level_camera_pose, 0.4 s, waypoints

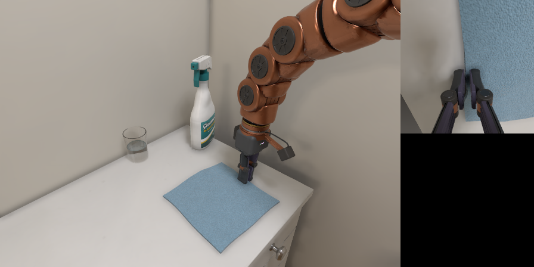R 113 448 505, -7 100 -5, -75 -9 -65, 6. Camera 1326, 0 54 84, 100 1 0
R528612376493600495425491435006

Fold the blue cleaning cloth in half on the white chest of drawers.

R528612376493600495425491435005
